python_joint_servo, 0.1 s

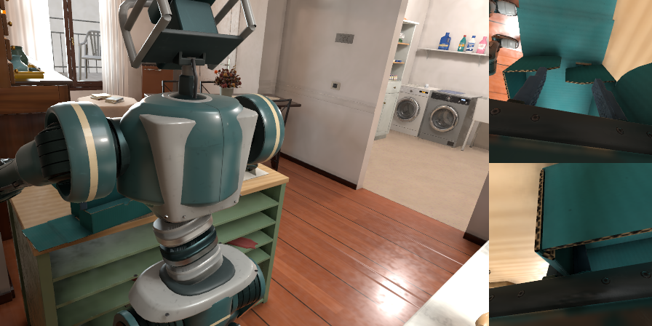R joints 47 34 -70 93 31 -67 52, 542 -148 35, 49 3 -87, -13 99 -3, 9. L joints 60 19 -68 77 59 -92 -39, 519 93 84, 2 0 -100, 100 1 2, 69. Torso joints 454. Base. Camera -579 383 663, 69 -63 -36, -65 -76 10
right.servo_j([0.823, 0.592, -1.224, 1.617, 0.542, -1.173, 0.909])
right.gripper.move(0.009)
left.servo_j([1.049, 0.339, -1.194, 1.339, 1.034, -1.614, -0.672])
left.gripper.move(0.069)
torso.move(0.454)
base.move(0.000, 0.000, 0.000)

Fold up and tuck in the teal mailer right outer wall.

right.servo_j([0.824, 0.567, -1.237, 1.593, 0.503, -1.206, 0.931])
right.gripper.move(0.007)
left.servo_j([1.053, 0.341, -1.191, 1.343, 1.040, -1.622, -0.672])
